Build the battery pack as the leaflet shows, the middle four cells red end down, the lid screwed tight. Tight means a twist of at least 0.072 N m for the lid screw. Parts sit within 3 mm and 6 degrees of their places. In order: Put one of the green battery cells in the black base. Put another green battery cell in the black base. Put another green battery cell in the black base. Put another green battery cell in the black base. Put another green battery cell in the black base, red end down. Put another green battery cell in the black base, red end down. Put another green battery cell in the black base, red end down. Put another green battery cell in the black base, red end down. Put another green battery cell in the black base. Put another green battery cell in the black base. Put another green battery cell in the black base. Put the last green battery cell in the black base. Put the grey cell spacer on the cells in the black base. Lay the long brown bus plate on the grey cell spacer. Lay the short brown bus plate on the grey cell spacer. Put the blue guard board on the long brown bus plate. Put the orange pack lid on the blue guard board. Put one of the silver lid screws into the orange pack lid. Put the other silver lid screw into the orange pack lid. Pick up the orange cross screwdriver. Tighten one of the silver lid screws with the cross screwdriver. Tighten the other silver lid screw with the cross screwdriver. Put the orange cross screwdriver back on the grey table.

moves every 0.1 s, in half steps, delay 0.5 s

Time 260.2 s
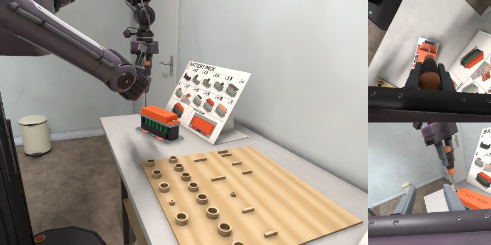C520 R455531449475509596594526522052e430483328 L462537495501600501556499583029e417443548

L498504502500614500500e497480490
L496504502500616500500
L496504502500616500500
L496504502500616500500e500478482
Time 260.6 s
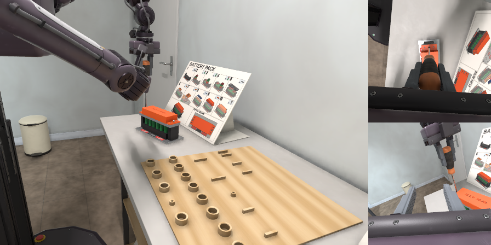C520 R455531449475509596594526522052e429483327 L462537495501600501587498549029e416441548

L496504502500616500500
L496504502500616500500e503498494
L496504502500614500500
L496504502500614500500e504504498
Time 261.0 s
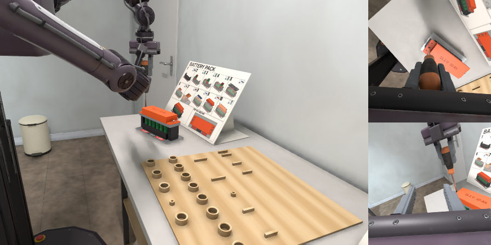C520 R455531449475509596594526522052e430483328 L462538495502600500594498466029e415436546

L496504502500616500500
L496504502500616500500e506506499
L496504502500616500500
L496504504500616500500e506508499
